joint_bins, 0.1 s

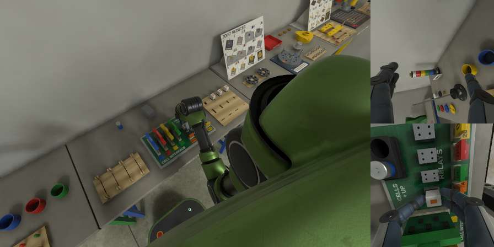R joints 16 -4 119 9 -80 166, 459 -319 60, -7 -1 -100, -100 2 7, 27, tips 0 -21 144, 12 23 147, -12 24 147. L joints 37 6 131 0 -109 0, 498 532 265, 75 55 -37, -29 -22 -93, 126, tips 0 75 145, 12 -74 147, -12 -74 147. Torso joints 655. Base. Head -37 57. Camera 88 -41 807, 43 -33 -84, -60 -80 0

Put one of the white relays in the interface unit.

128 130 133 128 121 129 76 128 128 128 128 128 128 128 128 128 128 128 128 128 128 128 255 128 128 128 128 128 128 128 128 128 128 128 128 128 128 128
